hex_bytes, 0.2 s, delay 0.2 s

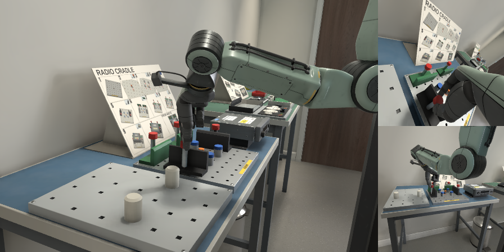R 2 232 763, 1 100 4, -10 -4 99, 10, tips 19 35 148, 21 76 150, 8 54 77, -13 52 68. Base. Camera 1157, 1 24 97, 100 -5 0

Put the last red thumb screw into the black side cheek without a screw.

800800800800800800EC57688577FF8967B67FE8007FF817800800815800800800
